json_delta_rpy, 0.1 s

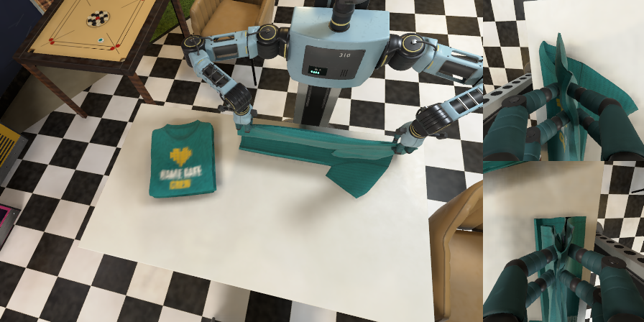R 316 -284 164, -19 0 -98, -98 0 19, 0, tips 18 -7 129, 19 9 129, -19 1 126, -19 -16 128. L 318 289 165, -18 0 -98, 98 -1 -18, 0, tips 19 7 130, 19 -8 130, -19 5 127, -19 20 129. Base. Camera 870 -95 1064, -39 -17 -91, -21 97 -10

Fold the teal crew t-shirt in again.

{"right": {"position": {"x": 7.7, "y": 0.5, "z": -6.4}, "rotation": {"roll": -0.1, "pitch": 0.4, "yaw": -0.2}}, "left": {"position": {"x": 6.5, "y": 0.3, "z": -6.4}, "rotation": {"roll": 0.1, "pitch": 0.6, "yaw": 0.0}}}
